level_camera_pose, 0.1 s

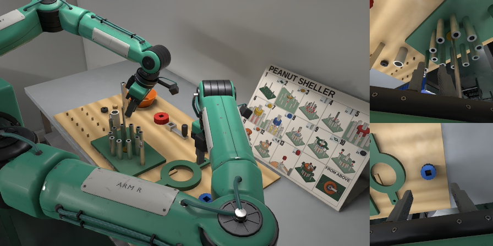R 72 574 677, 0 100 0, 62 0 -78, 70. L -168 573 957, -42 90 12, -26 0 -96, 25. Camera 723, 1 54 84, 100 -1 0
R518643419500600500562500422070 L458643489458590512474500404025

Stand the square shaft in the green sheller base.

L459634490458590511475500403025
